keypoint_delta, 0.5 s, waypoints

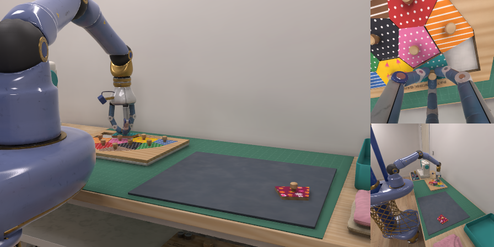R -210 302 1365, 0 100 1, -36 -1 93, 9, tips 0 -14 146, 12 6 146, -9 6 146. Base. Camera 346, 0 20 98, 100 1 0

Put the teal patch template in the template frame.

R500503501496499509503500492t500515492i481487487m518490489
